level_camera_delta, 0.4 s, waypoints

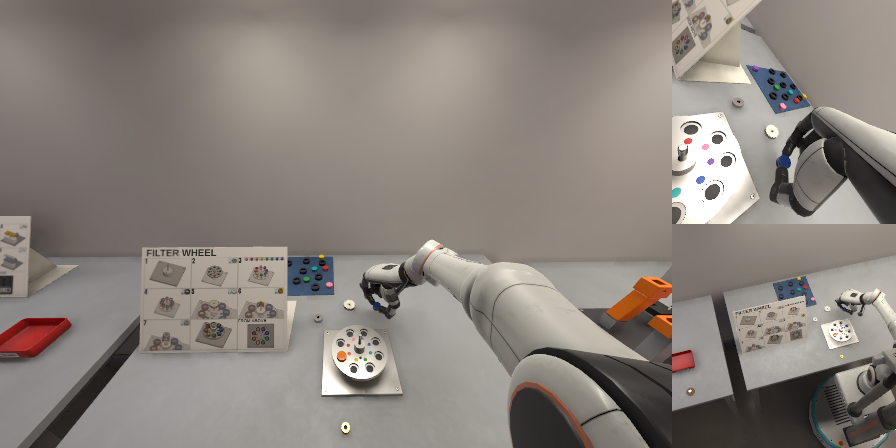R 130 570 510, 0 100 1, -56 -1 83, 10, tips 24 44 154, 25 86 157, 9 64 89, -15 61 80, -31 60 73. Base. Camera 629, 0 47 88, 100 0 0

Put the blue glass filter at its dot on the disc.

R483500409498500500490t501504499i501496498m500500500r500501500l501499500 B500500500
